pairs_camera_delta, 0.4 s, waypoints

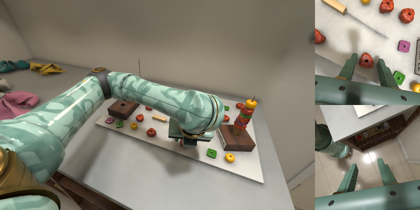R 517 97 129, -36 59 73, 55 -50 67, 44. L 92 111 449, 6 47 88, 99 8 -11, 44. Base. Head 38 37. Camera 403, 0 -80 -60

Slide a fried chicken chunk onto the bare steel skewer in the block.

R: position x=+0 y=+0 z=+0 | L: position x=+0 y=+13 z=+11 rotation rx=-0.1 ry=+0.3 rz=-0.4 | base forward=+0 left=+0 turn_left=+0.0 | head pan=-0.1 tilt=+0.0
